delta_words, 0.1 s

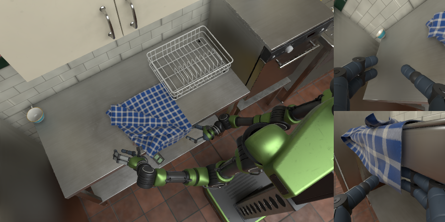R 90 1534 537, -100 7 2, 2 0 100, 30, tips 0 -25 146, 12 22 147, -12 22 147. L -260 1283 353, -81 31 50, 54 73 42, 37, tips 0 27 146, 12 -26 147, -12 -26 146. Camera 2360, -2 91 41, 100 3 0

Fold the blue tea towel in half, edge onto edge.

R right 0 close 10t500505500i500494500m500494500 L right 0 close 1t500500500i500500500m500500500
